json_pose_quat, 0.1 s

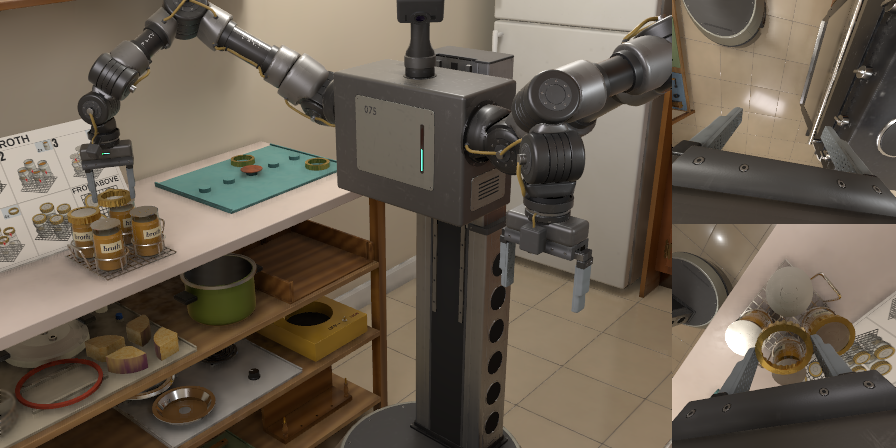R 500 -530 156, -1 0 -100, 85 -53 -1, 73. L 376 511 227, 0 0 -100, 0 100 0, 110. Base. Camera 1330 1071 801, -63 -67 -39, -71 70 -4
{"right": {"position": [0.500, -0.530, 0.156], "rotation": [0.002, -0.876, -0.483, 0.003], "gripper": 0.073}, "left": {"position": [0.376, 0.511, 0.227], "rotation": [0.001, 0.000, -1.000, 0.000], "gripper": 0.110}, "base": [0.000, 0.000, 0.000]}

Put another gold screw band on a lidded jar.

{"right": {"position": [0.504, -0.530, 0.157], "rotation": [-0.001, -0.874, -0.486, 0.001], "gripper": 0.059}, "left": {"position": [0.375, 0.510, 0.228], "rotation": [0.000, 0.000, -1.000, 0.000]}}
